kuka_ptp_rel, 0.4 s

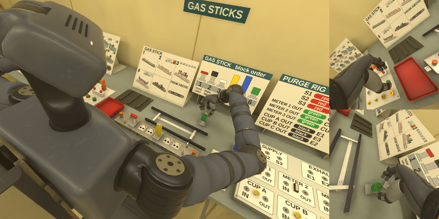R joints 66 37 -55 72 85 -71 -34, 645 -196 938, 0 -1 -100, 51 86 0, 43, tips 15 18 124, 24 76 125, 6 75 125, -10 40 66, -22 39 60. L joints 79 101 -68 133 78 -65 36, 400 390 1034, 0 0 -100, -100 -1 0, 43, tips 15 -18 125, 23 -76 126, 6 -75 125, -10 -40 66, -21 -39 59. Torso joints 677. Base. Camera -71 -277 1520, 68 32 -66, 49 -87 8

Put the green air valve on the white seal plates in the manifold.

R: PTP_REL {A1 -3.31, A2 -0.69, A3 -0.18, A4 -1.42, A5 -0.96, A6 3.08, A7 -2.24}
R: GRIP(43.3)
L: PTP_REL {A1 -0.01, A2 0.09, A3 -0.04, A4 0.03, A5 0.01, A6 0.09, A7 -0.04}
